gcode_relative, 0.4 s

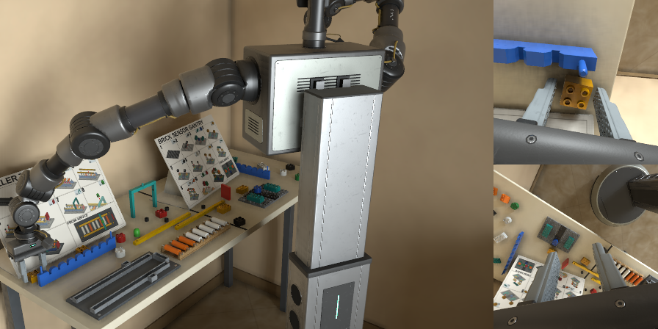R 370 -200 511, 0 0 -100, -98 22 0, 41. L 236 794 19, 0 0 -100, -41 91 0, 46. Base. Camera -1147 714 855, 86 -37 -36, -39 -92 2

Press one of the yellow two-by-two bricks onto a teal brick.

T2 G91 G1 X0.1 Y0.1 Z-0.4 A0.0 B0.0 C0.0 S0.9
